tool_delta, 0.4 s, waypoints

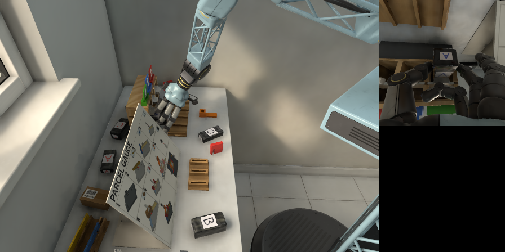R -130 718 879, -57 82 -6, 2 -6 -100, 49, tips 0 -32 174, 30 86 178, 0 39 182, -30 -25 119. Base. Camera 840, 0 67 74, 100 0 0

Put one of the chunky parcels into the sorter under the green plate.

R483497514500500500485t500508498i500500500m500487497r500500501 B500500500
